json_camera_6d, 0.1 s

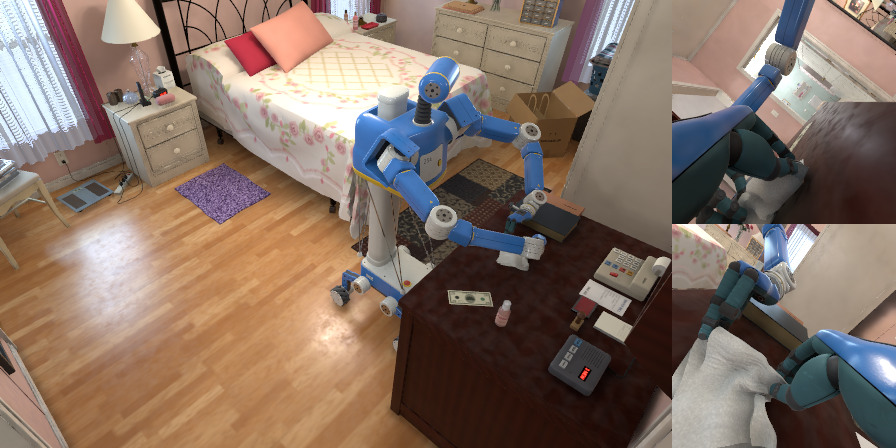R 769 113 1752, 14 54 83, 69 -65 31, 0, tips 16 40 123, 21 56 125, 5 55 124. L 694 60 1814, -36 93 9, 58 15 80, 0, tips 13 -39 125, 17 -52 126, 6 -45 62. Base. Camera 2121, -2 -75 -66
{"right": {"position": [0.769, 0.113, 1.752], "rotation": [-0.710, -0.528, 0.466, 0.690, -0.653, 0.311], "gripper": 0.000, "thumb": [0.016, 0.040, 0.123], "index": [0.021, 0.056, 0.125], "middle": [0.005, 0.055, 0.124]}, "left": {"position": [0.694, 0.060, 1.814], "rotation": [-0.727, -0.345, 0.594, 0.583, 0.147, 0.799], "gripper": 0.000, "thumb": [0.013, -0.039, 0.125], "index": [0.017, -0.052, 0.126], "middle": [0.006, -0.045, 0.062]}, "base": [0.000, 0.000, 0.000]}

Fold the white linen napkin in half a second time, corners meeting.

{"right": {"position": [0.770, 0.114, 1.754], "rotation": [-0.714, -0.522, 0.467, 0.690, -0.639, 0.341], "gripper": 0.000, "thumb": [0.016, 0.051, 0.119], "index": [0.020, 0.047, 0.121], "middle": [0.004, 0.053, 0.123]}, "left": {"position": [0.694, 0.061, 1.815], "rotation": [-0.727, -0.345, 0.594, 0.583, 0.147, 0.799], "gripper": 0.000, "thumb": [0.016, -0.059, 0.118], "index": [0.020, -0.033, 0.118], "middle": [0.006, -0.045, 0.063]}, "base": [0.000, 0.000, 0.000]}
